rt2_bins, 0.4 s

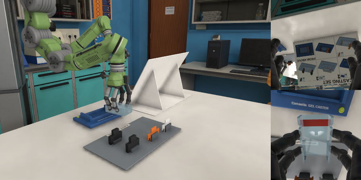R 372 -475 986, 0 0 -100, 77 64 0, 52, tips 18 -34 146, 18 34 146, -18 34 146, -18 -34 146. L 484 17 1129, 24 -48 -85, 93 35 6, 126, tips 18 74 147, 18 -74 147, -18 -74 147, -18 74 147. Base. Camera 179 -1302 1297, 30 91 -28, 95 -31 0

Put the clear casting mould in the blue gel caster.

0 118 140 128 129 127 72 180 128 128 128 128 128 128 128 128 128 128 128 128 128 128 128 128 128 128 0 128 128 128 128 128 128 128 128 128 128 128 128 128 128 128
